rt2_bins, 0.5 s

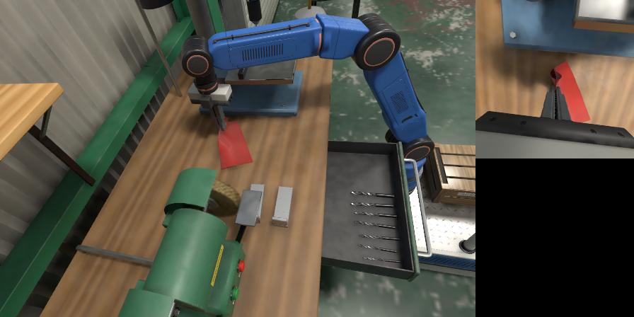R 958 189 245, 0 -1 -100, -100 7 0, 3. Camera 614 802 895, 30 -57 -77, -95 -23 -20

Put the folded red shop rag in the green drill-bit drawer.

0 105 146 173 128 128 126 255
